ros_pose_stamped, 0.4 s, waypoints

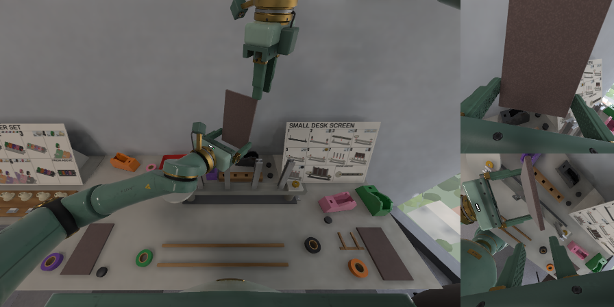R 468 -72 512, 0 0 -100, 82 -57 0, 35. L 486 -10 347, 79 -58 -19, -59 -81 -1, 99. Base. Head 0 47. Camera 123 0 670, 68 0 -73, 0 -100 0
right_pose: {position: {x: 0.4679, y: -0.0723, z: 0.5122}, orientation: {x: 0.886, y: 0.464, z: -0.002, w: 0.000}}
right_gripper: {position: 0.0345}
left_pose: {position: {x: 0.4860, y: -0.0097, z: 0.3467}, orientation: {x: 0.732, y: -0.243, z: 0.607, w: 0.193}}
left_gripper: {position: 0.0990}
base: {forward: 0.0000, left: 0.0000, turn_left: 0.000}
head: {pan: 0.001, tilt: 0.821}

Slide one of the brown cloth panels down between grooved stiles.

right_pose: {position: {x: 0.4673, y: -0.0721, z: 0.5121}, orientation: {x: 0.886, y: 0.464, z: -0.002, w: 0.000}}
left_pose: {position: {x: 0.4658, y: -0.0517, z: 0.3483}, orientation: {x: 0.677, y: -0.213, z: 0.672, w: 0.212}}
left_gripper: {position: 0.0891}
base: {forward: 0.0000, left: -0.0001, turn_left: 0.000}
